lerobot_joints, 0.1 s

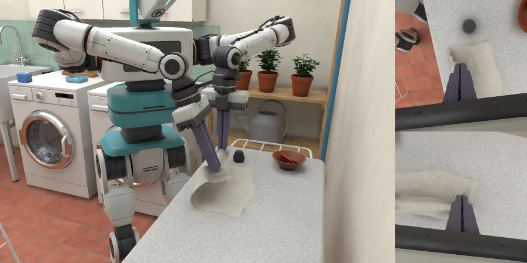R joints 110 15 -115 81 -72 52 14, 575 14 987, 27 29 -92, 73 -68 -1, 2. L joints 110 33 -109 107 104 -78 26, 425 122 967, 0 0 -100, 69 72 0, 2. Torso joints 373. Camera 1225 -338 1345, -85 40 -35, 42 91 1
{"right_j1.pos": 110.5, "right_j2.pos": 14.6, "right_j3.pos": -115.4, "right_j4.pos": 80.7, "right_j5.pos": -71.7, "right_j6.pos": 51.8, "right_j7.pos": 13.9, "right_grip.pos": 1, "left_j1.pos": 109.8, "left_j2.pos": 32.6, "left_j3.pos": -108.8, "left_j4.pos": 107.0, "left_j5.pos": 103.9, "left_j6.pos": -78.0, "left_j7.pos": 26.2, "left_grip.pos": 1, "t1.pos": 373.1}

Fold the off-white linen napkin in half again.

{"right_j1.pos": 107.7, "right_j2.pos": 10.9, "right_j3.pos": -115.0, "right_j4.pos": 74.9, "right_j5.pos": -71.7, "right_j6.pos": 51.4, "right_j7.pos": 12.2, "right_grip.pos": 1, "left_j1.pos": 109.0, "left_j2.pos": 34.0, "left_j3.pos": -110.1, "left_j4.pos": 105.2, "left_j5.pos": 103.1, "left_j6.pos": -77.3, "left_j7.pos": 24.0, "left_grip.pos": 4, "t1.pos": 373.2}
